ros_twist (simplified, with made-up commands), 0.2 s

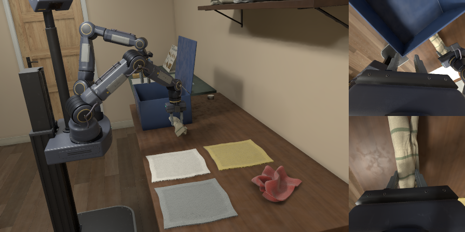R 551 -3 83, 0 0 -100, 100 1 0, 42. L 416 191 302, 0 0 -100, 71 -70 0, 40. Base. Camera 247 -1635 711, 17 93 -33, 98 -20 -8

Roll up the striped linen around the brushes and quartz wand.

right_twist: {linear: {x: 0.000, y: 0.000, z: 0.000}, angular: {x: 0.00, y: 0.00, z: 0.00}}
right_gripper: {position: 0.036}
left_twist: {linear: {x: 0.000, y: 0.000, z: 0.000}, angular: {x: 0.00, y: 0.00, z: 0.00}}
left_gripper: {position: 0.040}
cmd_vel: {linear: {x: 0.000, y: 0.000}, angular: {z: 0.00}}
